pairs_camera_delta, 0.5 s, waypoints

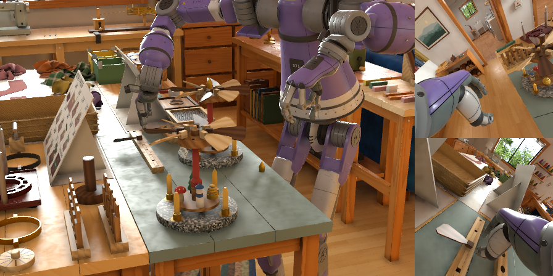R -230 -49 2086, 1 95 32, -30 -30 91, 12, tips 15 28 124, 15 66 125, 6 44 74, -10 41 66. L 210 -50 1297, -1 95 32, 88 -15 45, 44, tips 15 -17 124, 23 -76 125, 7 -76 125, -10 -40 66. Base. Camera 701, -2 -95 -32

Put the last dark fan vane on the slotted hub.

R: position x=-5 y=+10 z=+2 rotation rx=+0.0 ry=-0.2 rz=+0.0 grip=+2 thumb thumb_x=+0 thumb_y=-2 thumb_z=+0 index index_x=+0 index_y=+2 index_z=+0 middle middle_x=+0 middle_y=+0 middle_z=+0 ring ring_x=+0 ring_y=+0 ring_z=-1 | L: position x=+0 y=+0 z=+0 rotation rx=-0.1 ry=+0.2 rz=-0.1 thumb thumb_x=+0 thumb_y=+0 thumb_z=+0 ring ring_x=+0 ring_y=+0 ring_z=+0 | base forward=+0 left=+0 turn_left=+0.0
